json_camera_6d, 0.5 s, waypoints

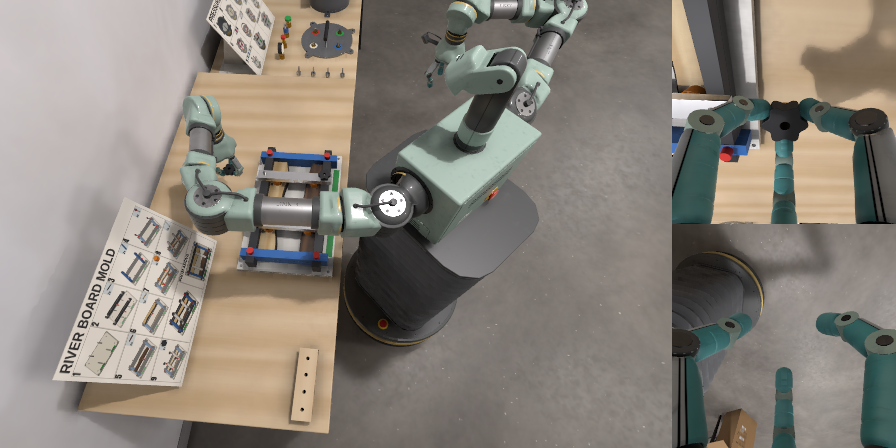R 355 -488 1152, 1 44 90, 91 -37 17, 64, tips 0 -40 147, 35 20 147, -35 20 146. L -325 -168 1044, 1 44 90, -88 43 -20, 28, tips 0 23 146, 19 -11 146, -18 -10 146. Base. Camera 1002, -1 -43 -90
{"right": {"position": [0.355, -0.488, 1.152], "rotation": [-0.406, -0.821, 0.401, 0.914, -0.369, 0.170], "gripper": 0.064, "thumb": [0.000, -0.040, 0.147], "index": [0.035, 0.020, 0.147], "middle": [-0.035, 0.020, 0.146]}, "left": {"position": [-0.325, -0.168, 1.044], "rotation": [0.474, 0.789, -0.390, -0.881, 0.431, -0.197], "gripper": 0.028, "thumb": [0.000, 0.023, 0.146], "index": [0.019, -0.011, 0.146], "middle": [-0.018, -0.010, 0.146]}, "base": [0.000, 0.000, 0.000]}

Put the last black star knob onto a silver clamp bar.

{"right": {"position": [0.355, -0.488, 1.152], "rotation": [-0.406, -0.821, 0.401, 0.914, -0.369, 0.170], "gripper": 0.064, "thumb": [0.000, -0.041, 0.146], "index": [0.035, 0.020, 0.147], "middle": [-0.035, 0.020, 0.147]}, "left": {"position": [-0.281, -0.179, 1.048], "rotation": [0.901, 0.384, -0.203, -0.434, 0.814, -0.386], "gripper": 0.013, "thumb": [0.000, 0.008, 0.140], "index": [0.000, -0.001, 0.136], "middle": [0.000, 0.000, 0.136]}, "base": [0.000, 0.000, 0.000]}
